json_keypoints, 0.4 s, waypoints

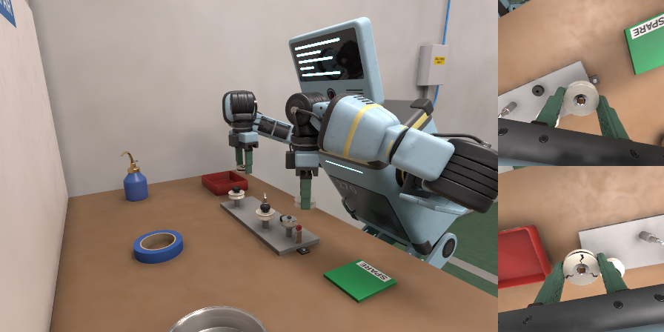R 476 -141 967, 0 1 -100, -10 100 1, 48. L 463 183 966, 0 0 -100, 54 84 0, 48. Base. Camera 843 721 1223, -39 -88 -26, -91 41 -3
{"right": {"points": [475.9, -142.2, 1086.6, 479.2, -175.3, 966.4, 472.5, -107.5, 966.8]}, "left": {"points": [462.9, 183.0, 1086.2, 480.8, 212.0, 966.3, 444.3, 154.6, 966.2]}, "base": [0.0, 0.0, 0.000]}

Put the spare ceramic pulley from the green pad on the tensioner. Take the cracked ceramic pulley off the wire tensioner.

{"right": {"points": [484.4, -298.0, 1070.3, 484.7, -328.7, 950.0, 483.8, -265.5, 950.5]}, "left": {"points": [473.7, 22.8, 1080.3, 495.1, 45.6, 960.3, 451.5, -0.1, 960.4]}, "base": [-0.1, 0.0, 0.000]}
